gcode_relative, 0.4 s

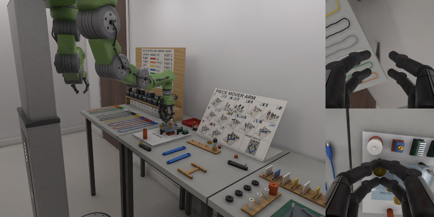R 570 15 75, 0 0 -100, 12 -99 0, 0, tips 19 -7 146, 18 6 146, -18 7 146, -18 -6 146. L 236 550 195, 0 0 -100, -91 43 0, 30, tips 18 23 147, 18 -23 147, -18 -23 146, -18 23 147. Base. Camera -246 -998 480, 59 76 -25, 79 -61 2

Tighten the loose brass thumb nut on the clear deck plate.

T1 G91 G1 X-0.3 Y-0.5 Z-6.9 A0.0 B0.3 C24.7 S0.0
T2 G91 G1 X0.0 Y0.0 Z0.0 A0.0 B0.0 C0.0 S29.5
